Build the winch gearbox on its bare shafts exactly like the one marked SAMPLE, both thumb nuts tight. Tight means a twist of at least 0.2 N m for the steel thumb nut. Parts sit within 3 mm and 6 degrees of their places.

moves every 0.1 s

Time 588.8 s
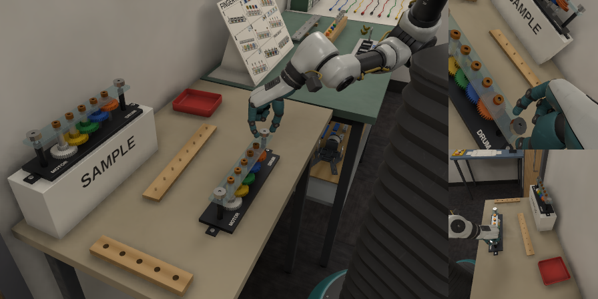C537 R526630446500600500400500503012t501526625i530563626m507544573r490540566l479540560e621590484

Rt497510499i503491499
Rt505510499i496490498
Rt509510499i494490497
Rt509506500i495493498
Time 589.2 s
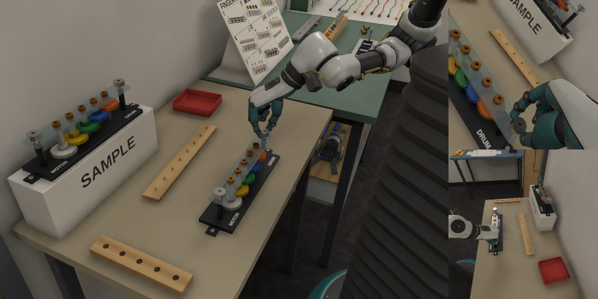C537 R526630446500600500400500503001t501534624i529556625m507544573r490540566l479540560e621589484

Rt509505500i495494498
Rt510504500i495495498
Rt511505499i494495497
Rt511505498i493495497
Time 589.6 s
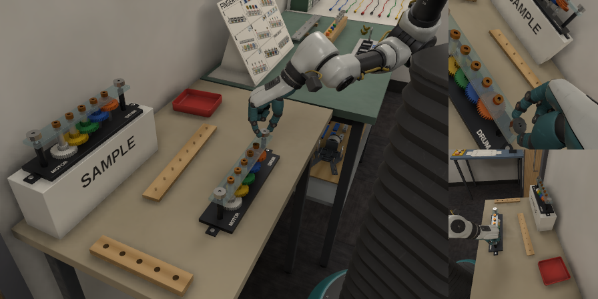C537 R526630446500600500400500503005t505531625i526559625m507544573r490540566l479540560e621589484

Rt512506498i493494497
Rt511507497i493493497
Rt510508498i494492498
Rt509509498
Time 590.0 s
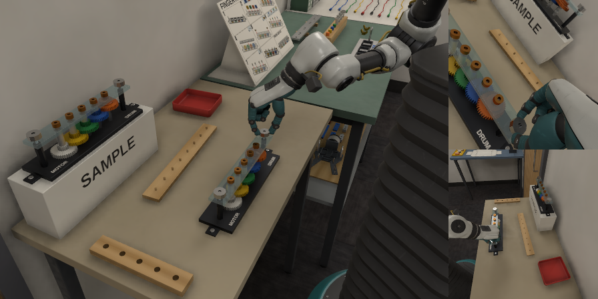C537 R526630446500600500400500503010t513528624i516562626m507544573r490540566l479540560e621589484

Rt504498500i498502500
Rt502496500i499505500
Rt501495500
Rt496497500i504503500
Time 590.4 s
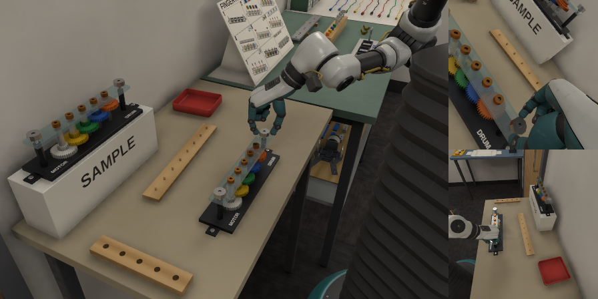C537 R526630446500600500400500503015t516524624i515566626m507544573r490540566l479540560e621590484

Rt488500500i510499500
R500500499t484505500i515495500
Rt485508500i513493500
Rt494509500i507492499
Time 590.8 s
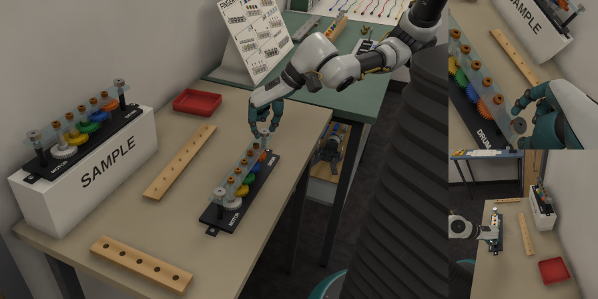C537 R526631446500600500400500503010t499528625i531562626m507544573r490540566l479540560e621590484

Rt502510499i498491498
Rt508511499i494489497
Rt509507500i494492498
Rt508505500
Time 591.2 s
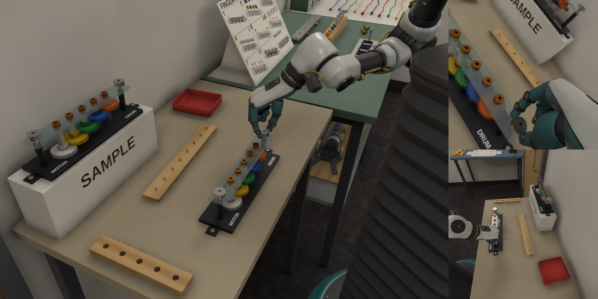C537 R526631446500600500400500503002t502533625i529557625m507544573r490540566l479540560e621590484

Rt509505499i495494498
Rt509505499i494494498
Rt511505498i494495497
Rt512505498i493494497
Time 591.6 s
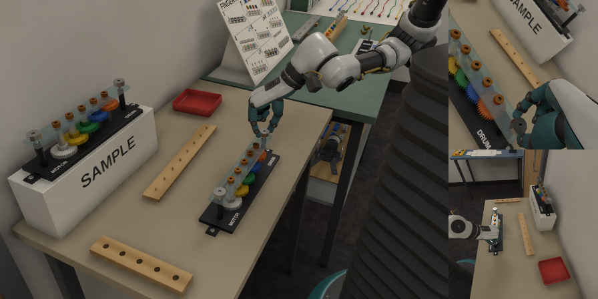C537 R526631446500600500400500503006t505530624i524560626m507544573r490540566l479540560e621590484

Rt512507498i493493497
Rt512508498i494492497
Ri496491497
Rt506500500i497501500
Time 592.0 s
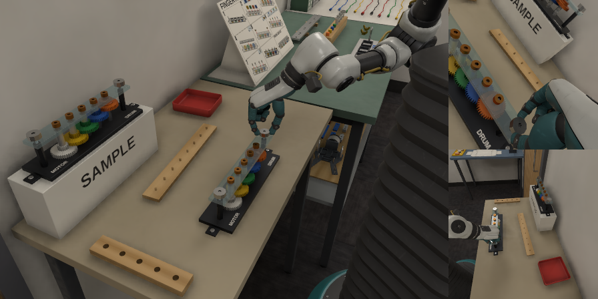C537 R526631446500600500400500503011t514527625i516563626m507544573r490540566l479540560e621589484

Rt503497500i498503500
Rt502495500i499505500
Rt499496499i502503499
Rt491499500i508501500
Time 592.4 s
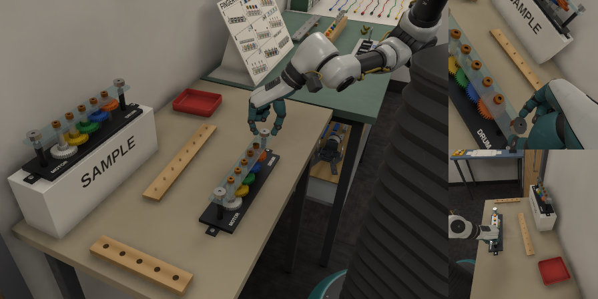C537 R526631446500600500400500503017t516523624i516567625m507544573r490540566l479540560e621590484

Rt485504500i514497500
Rt484508500i515493500
Rt490509500i509492500
Rt499509500i501491499
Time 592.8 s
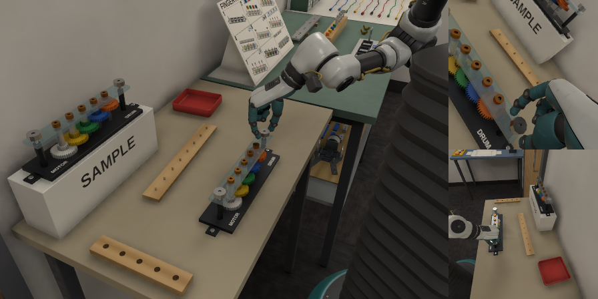C537 R526631446500600500400500503007t498530625i532560626m507544573r490540566l479540560e621590484

Rt506510499i495490498
Rt509510499i494489497
Rt508505499i495493498
Rt508504500i495494498
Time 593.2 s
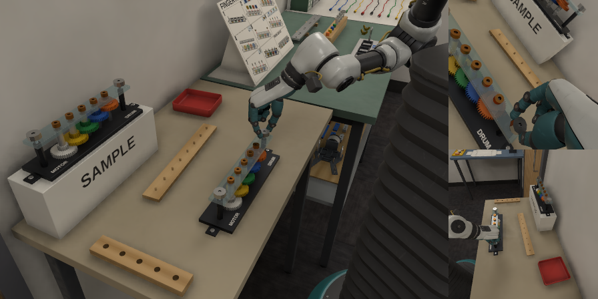C537 R526631446500600500400500503001t502534624i529556625m507544573r490540566l479540560e621590484

Rt509504499i494495497
Rt510505499i494495497
Rt511505498i493495497
Rt511506498i493494497
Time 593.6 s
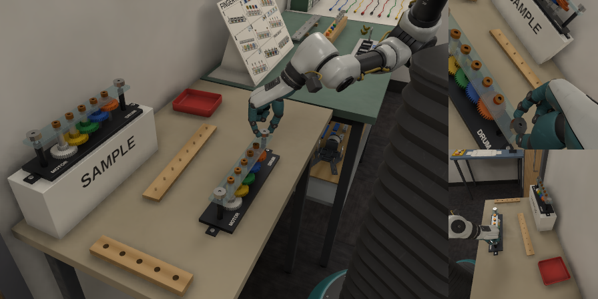C537 R526631446500600500400500503008t507530625i522561626m507544573r490540566l479540560e621590484

Rt512507497i494493497
Ri495492497
Rt508510498i498491498
Rt504498500i498502500
